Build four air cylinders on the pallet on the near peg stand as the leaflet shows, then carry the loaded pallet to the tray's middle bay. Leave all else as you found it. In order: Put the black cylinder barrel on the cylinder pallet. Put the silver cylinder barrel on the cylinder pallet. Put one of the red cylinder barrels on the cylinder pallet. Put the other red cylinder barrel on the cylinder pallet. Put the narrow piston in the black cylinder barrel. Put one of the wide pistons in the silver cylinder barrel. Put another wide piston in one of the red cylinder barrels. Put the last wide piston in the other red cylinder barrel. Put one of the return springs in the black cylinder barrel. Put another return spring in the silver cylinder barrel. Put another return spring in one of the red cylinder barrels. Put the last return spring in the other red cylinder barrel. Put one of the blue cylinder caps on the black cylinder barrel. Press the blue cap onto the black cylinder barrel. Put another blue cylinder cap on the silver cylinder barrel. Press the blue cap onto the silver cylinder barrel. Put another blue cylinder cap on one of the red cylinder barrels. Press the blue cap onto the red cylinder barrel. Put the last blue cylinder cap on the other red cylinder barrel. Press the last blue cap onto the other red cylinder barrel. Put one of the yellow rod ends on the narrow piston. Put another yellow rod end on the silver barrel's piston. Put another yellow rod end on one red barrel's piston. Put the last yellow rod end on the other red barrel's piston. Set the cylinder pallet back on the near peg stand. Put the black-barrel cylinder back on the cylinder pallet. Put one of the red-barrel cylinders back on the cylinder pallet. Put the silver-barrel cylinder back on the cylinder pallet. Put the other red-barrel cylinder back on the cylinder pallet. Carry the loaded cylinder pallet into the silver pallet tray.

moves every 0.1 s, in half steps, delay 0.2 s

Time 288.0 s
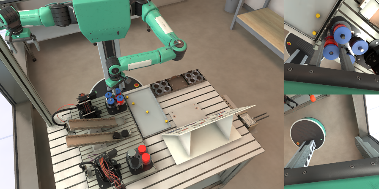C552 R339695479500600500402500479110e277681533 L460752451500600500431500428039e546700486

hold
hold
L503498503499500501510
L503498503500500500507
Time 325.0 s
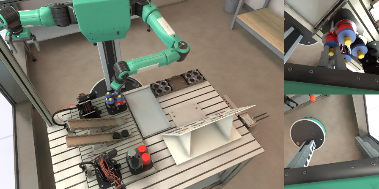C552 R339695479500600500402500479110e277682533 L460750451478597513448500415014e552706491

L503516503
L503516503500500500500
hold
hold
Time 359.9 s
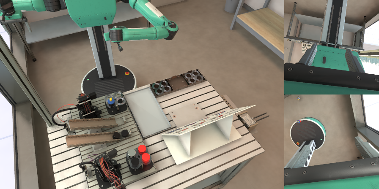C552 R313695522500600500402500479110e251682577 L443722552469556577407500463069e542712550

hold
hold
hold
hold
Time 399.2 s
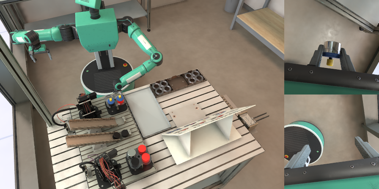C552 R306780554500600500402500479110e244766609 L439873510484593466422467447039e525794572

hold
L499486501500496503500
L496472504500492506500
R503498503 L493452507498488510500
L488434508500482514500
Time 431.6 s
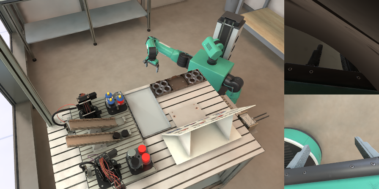C552 R517856604500600500421500562110e519842687 L578969416420500440558531424050e685935508

L500502500479500484500
L499502499481500485500e497498497
L500502500485500490500
L501502499490500493500
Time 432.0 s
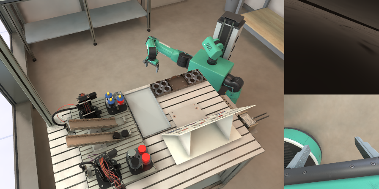C552 R517856604500600500421500562110e519842687 L578970415420500440560511421056e685935507

L500500500e503500497
L500498500499500499503e502500496
Le501500499
hold
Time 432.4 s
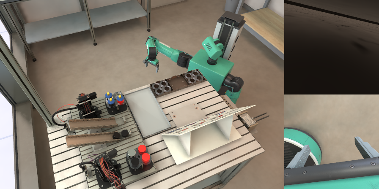C552 R518856604500600500421500562110e519842687 L578970415420500440560503420057e685935507

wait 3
L500502500501500499500
L499504501503500497500
L497508500503500494500
L497512500506500492500
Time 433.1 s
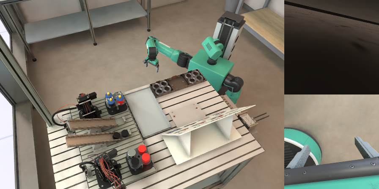C552 R517856604500600500421500562110e519842687 L578971415420502440560503420059e685935507

L497512500506500492500
L497512500506500492500e496500504
L497512500506500492500
L497512500506500492500
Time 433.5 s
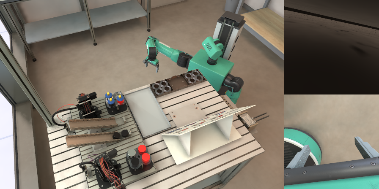C552 R517856604500600500421500562110e519842687 L577974415421509440561502421059e685935507

L499512499505500490500
L497510500505500490500
L497510500504500493500
L499506499504500496500
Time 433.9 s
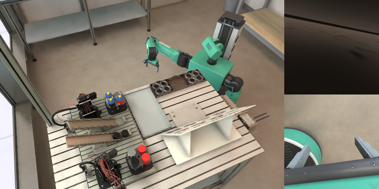C552 R517856604500600500421500562110e519842687 L577977415422517440561501421059e685934506

L500498500500500500500
L501496501499500501500
hold
hold
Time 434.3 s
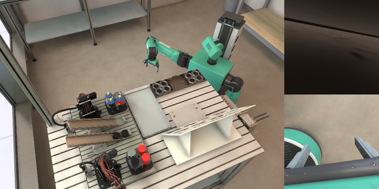C552 R517856604500600500421500562110e519842687 L577977415422519440561501421059e685934505

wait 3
L499500499503500497500
L500502497504500496500
L501502499503500494500
L503504500503500494500
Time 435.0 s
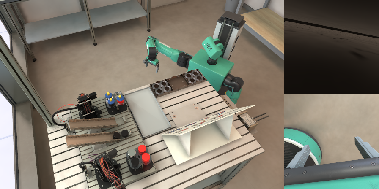C552 R517856604500600500421500562110e519842687 L577977415422521441561502421059e686934504

L500502500
hold
hold
hold
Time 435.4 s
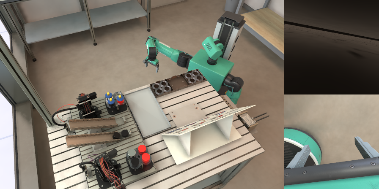C552 R517856604500600500421500562110e519842687 L577978415423524441561501421059e686933503

L500498500500500500486
hold
hold
hold
L500498500500500500483
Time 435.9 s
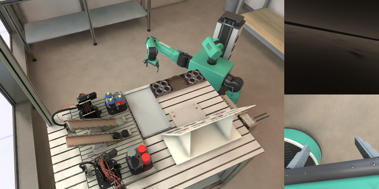C552 R517856604500600500421500562110e519842687 L577978415423524441561501421045e686933503

hold
hold
hold
hold
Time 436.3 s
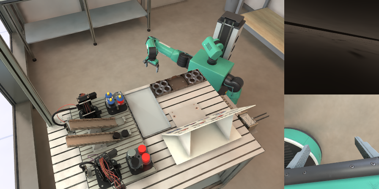C552 R517856604500600500421500562110e519842687 L577978415423524441561501421039e686933503

hold
hold
hold
hold
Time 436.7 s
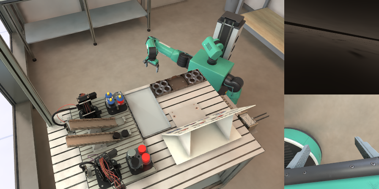C552 R517856604500600500421500562110e519842687 L577978415423524441561501421039e686933503

hold
L500496500500500503500
L501492501497500506500
L503488500497500508500
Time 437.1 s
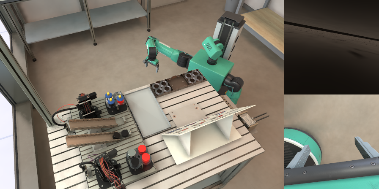C552 R517856604500600500421500562110e519842687 L577978415423524441561501421039e686933503

L503486500495500510500
L503484500495500510500
L504484502495498510500
L504484502495498513500
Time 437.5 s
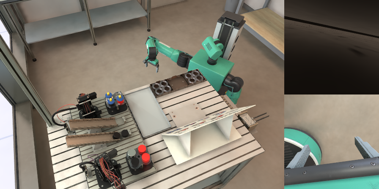C552 R517856604500600500421500562110e519842687 L577976415422518441561503421039e686934505

L504484502495500513500
L503484503495500513500
L503484500497500514500e499500501
L503484500498500513500e502498496
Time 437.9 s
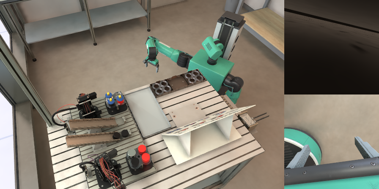C552 R517856604500600500421500562110e519842687 L578972415421508440561505421039e685935508

L503484500501500513500e503498497
L501488501509500516500
L501492501519500518500
L500492500522500518500
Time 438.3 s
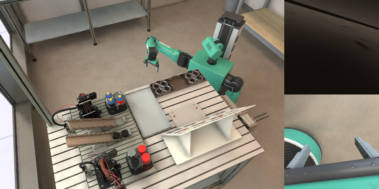C552 R517856604500600500421500562110e519842687 L579970416420501440560514421039e686935507

L500494500525500518500
L503494500525500518500
L503494500525500518500
L501494501523500519500
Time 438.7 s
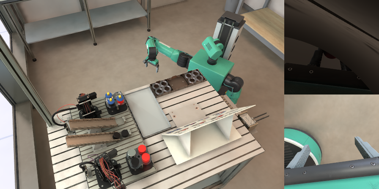C552 R517856604500600500421500562110e519842687 L579969416420501440557535426039e688934506

L500494500523500519500
L500494500525500518500
L501494501525500518500
L503496500525500518500
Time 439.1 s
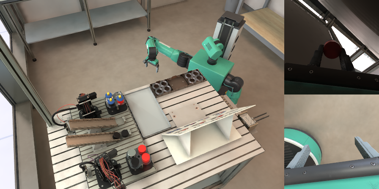C552 R517856604500600500421500562110e519842687 L579968416420501440550556434039e689934505

L503498500525502518500
L503496500523502519500
L501496501523500519500
L501496501525500518500
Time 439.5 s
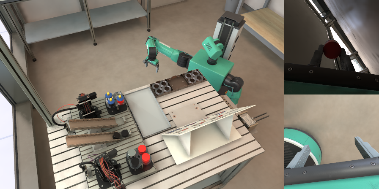C552 R517856604500600500421500562110e519842687 L579968416419502441542571444039e691933504

L503496500525500518500
L503496500523500519500
L501496501523500519500
L501498501525500518500
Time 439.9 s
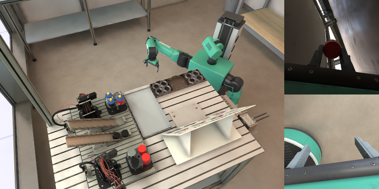C552 R517856604500600500421500562110e519842687 L580967416419501441530587461039e692933502

L503498500525500518500
L503498500523500519500
L503498500523500519500
L503498500524500516500
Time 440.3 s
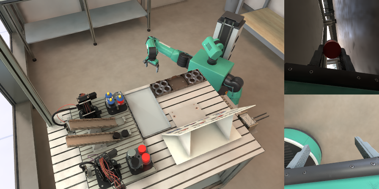C552 R517856604500600500421500562110e519842687 L580967416419500441517596477039e694932501

L503496500521500516500
L501498501518500513500
L501500501512500510500
L501498501508500506500
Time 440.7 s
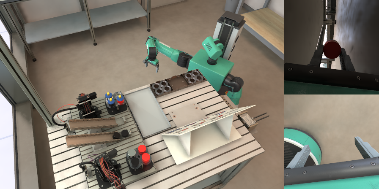C552 R517856604500600500421500562110e519842687 L581967416419500441505600493039e695932500

L500498500504500504500
hold
L500498500501500501500
hold
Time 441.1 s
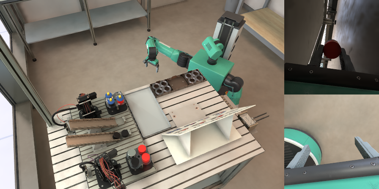C552 R517856604500600500421500562110e519842687 L581967416419500441502600497039e695932499

hold
L507498502
L517498506500502500500
L531498512
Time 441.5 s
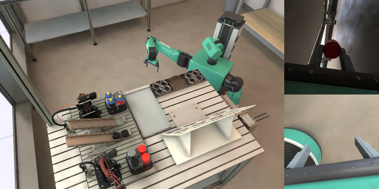C552 R517856604500600500421500562110e519842687 L581967417419500441502600498039e695932500

L545498515500504500500
L560498523499504501500
L574498526499506501500e581488504
L583498529499506501500e589482504
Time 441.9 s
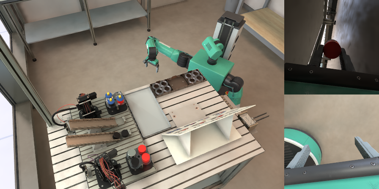C552 R518856604500600500421500562110e519842687 L591967420418500443502600498039e706931501

L587498531500506500500e589476504
L588500532500506500500e586472507
L587498531499506501500e583470507
L585496529494506500500e578468507
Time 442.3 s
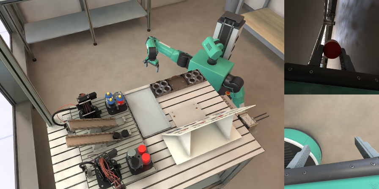C552 R518856604500600500421500562110e519842687 L609967427416501446502600498039e725926503

L584492528489506497500
L579488525482508492500
L570490522473510489500
L565492519471510489500
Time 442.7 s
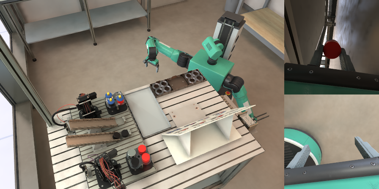C552 R518856604500600500421500562110e519842687 L627966433413500451505599490039e741919505

L558494517471510489500
L553494516471510489500
L551494513471512489500
L549496514473512489500
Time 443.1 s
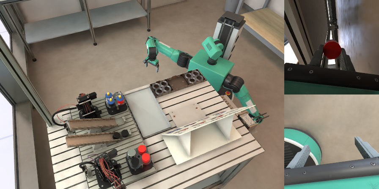C552 R518856604500600500421500562110e519842687 L640965437410498457513594468039e751912505

L548496513473510489500e529468490
L545498513471510489500
L544498511471512489500
L544500511473512489500
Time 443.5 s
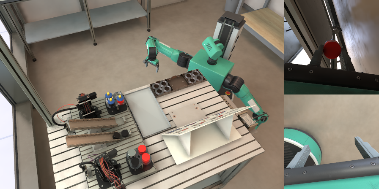C552 R518856604500600500421500562110e519842687 L649964440407498464517585450039e756907504

L544500508472512488500
L542500510472510488500
L541500508472510491500
L539502510473512489500
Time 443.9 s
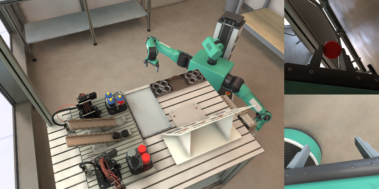C552 R518856604500600500421500562110e519842687 L660964443403500474519569430039e762899502

L539502510472512488500
L539504510472512488500
L539506507473512489500
L538504505472514488500
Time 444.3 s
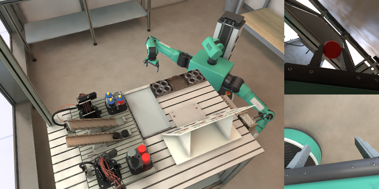C552 R518856604500600500421500562110e519842687 L668966445402505482518552416039e765895502

L538508508472514488500
L538510508473512489500
L537510504475512488500
L537512504474514486500e506476486
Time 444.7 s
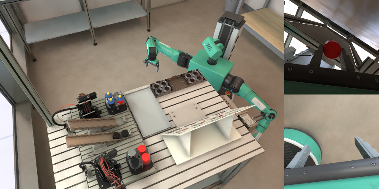C552 R518856604500600500421500562110e519842687 L677967446401511490513532406039e767891501

L537514504474514486500
L534516501476512487500
L531520501479512487500
L527518499481512488500
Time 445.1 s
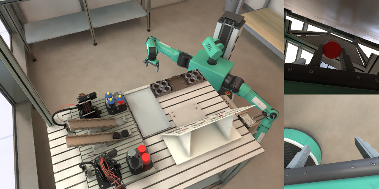C552 R518856604500600500421500562110e519842687 L685971447402520497506513401039e768887499

L521518499485508490500
L513514499490506493500
L507510499496504496500
hold
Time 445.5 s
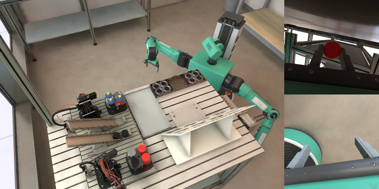C552 R518856604500600500421500562110e519842687 L689975447404527501500501400039e768886498

hold
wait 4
L500496500
hold
hold
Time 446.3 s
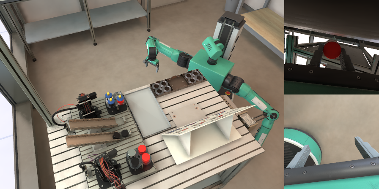C552 R518856604500600500421500562110e519842687 L689975447404528501499501400039e768886497

hold
L500502500
L500506500
L500508500
L500508500
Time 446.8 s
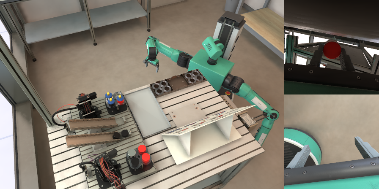C552 R518856604500600500421500562110e519842687 L689976447404528501499501400039e767887498

L500508500
L500506500
L500506500
L500506500
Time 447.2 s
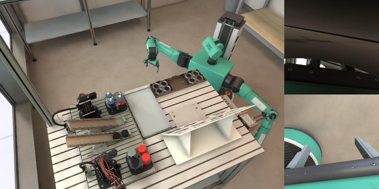C552 R518856604500600500421500562110e519842687 L689978447404528501499501400039e766889498

L500504500
L500498500
hold
hold
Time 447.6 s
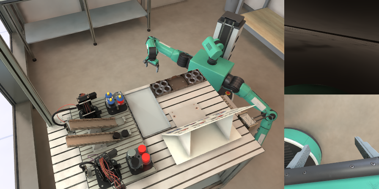C552 R518856604500600500421500562110e519842687 L689979447404528501499501400039e766890498

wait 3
L500498500500500500510
L500498500499500499507
hold
L500496500499500499500
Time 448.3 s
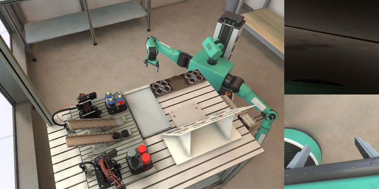C552 R518856604500600500421500562110e519842687 L689979447404528501499501400049e766889498

L500490500500500494507
L497486500500500486500
L494484500499500479505
L493486501498500472500
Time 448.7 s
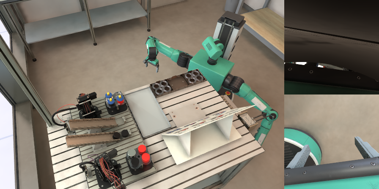C552 R518856604500600500421500562110e519842687 L689977447405532501499501400053e768885497

L494488500498500466500
L494490500500500462500
L496492501500500462503
L494494500500500462500
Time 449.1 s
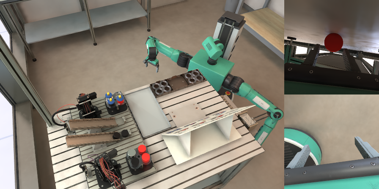C552 R518856604500600500421500562110e519842687 L688975447415552501499500400056e770871489

L496496501500500462500
L497496500500500465500
L499496501499500470500
L499496501501500472500
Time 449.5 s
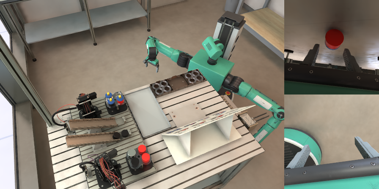C552 R518856604500600500421500562110e519842687 L687974447433574501499501400059e768858480

L499496501501500472503
L499498499499500473500
L501498499499500470500
L500498500500500465500
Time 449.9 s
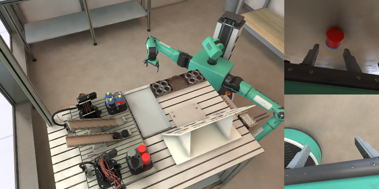C552 R518856604500600500421500562110e519842687 L686974447449586501499501400062e765855477

L499498499498500460500
L500500497497500462500
L499498499498500463500
L499498499500498462500
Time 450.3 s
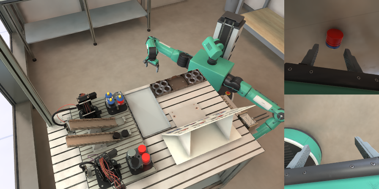C552 R518856604500600500421500562110e519842687 L686974447473596501499501400062e763859475

L499496499500498462500e469540482
L499496499498500460500
L497498500498502460500
L497500503500500462500
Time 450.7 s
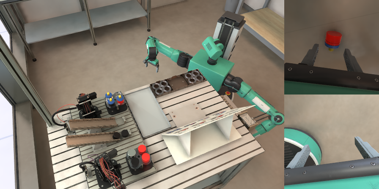C552 R518856604500600500421500562110e519842687 L686973447501600500500500400062e757867471

L499498501498500463500
L499498501500500462500
L497500500500500462500
L496502501500500462500
